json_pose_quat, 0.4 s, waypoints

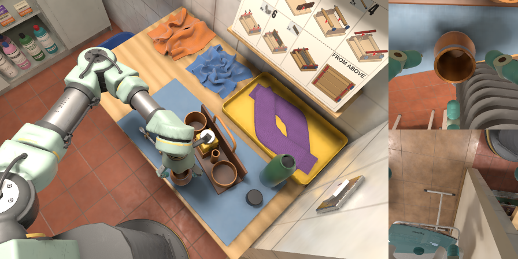R 381 -410 283, 0 0 -100, 0 100 0, 142, tips 0 -82 147, 71 41 147, -71 41 147. L 367 256 130, 0 0 -100, 63 -77 0, 81, tips 0 49 146, 42 -24 146, -42 -24 146. Base. Camera 331 43 891, 14 38 -92, 93 -36 0
{"right": {"position": [0.381, -0.410, 0.283], "rotation": [0.001, 0.000, -1.000, -0.001], "gripper": 0.142, "thumb": [0.000, -0.082, 0.147], "index": [0.071, 0.041, 0.147], "middle": [-0.071, 0.041, 0.147]}, "left": {"position": [0.367, 0.256, 0.130], "rotation": [0.001, -0.942, -0.337, -0.002], "gripper": 0.081, "thumb": [0.000, 0.049, 0.146], "index": [0.042, -0.024, 0.146], "middle": [-0.042, -0.024, 0.146]}, "base": [0.000, 0.000, 0.000]}

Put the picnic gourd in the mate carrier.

{"right": {"position": [0.381, -0.409, 0.283], "rotation": [0.001, 0.000, -1.000, 0.000]}, "left": {"position": [0.363, 0.253, 0.097], "rotation": [-0.002, -0.940, -0.341, -0.002], "gripper": 0.082}}
